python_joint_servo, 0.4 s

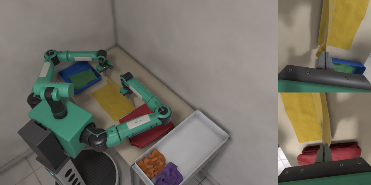R joints 94 37 -92 110 -87 90 1, 532 -130 158, 0 0 -100, 95 -31 0, 2. L joints 92 35 -89 95 -89 92 132, 619 156 158, 1 0 -100, -95 30 0, 2. Torso joints 604. Base. Camera -299 -758 1543, 52 33 -79, 54 -84 0
right.servo_j([1.647, 0.652, -1.599, 1.926, -1.510, 1.568, 0.013])
right.gripper.move(0.002)
left.servo_j([1.602, 0.616, -1.550, 1.655, -1.552, 1.604, 2.308])
left.gripper.move(0.002)
torso.move(0.604)
base.move(0.000, 0.000, 0.000)

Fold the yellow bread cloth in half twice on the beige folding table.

right.servo_j([1.624, 0.652, -1.607, 2.045, -1.537, 1.550, 0.131])
right.gripper.move(0.001)
left.servo_j([1.576, 0.699, -1.556, 1.811, -1.571, 1.585, 2.380])
left.gripper.move(0.000)
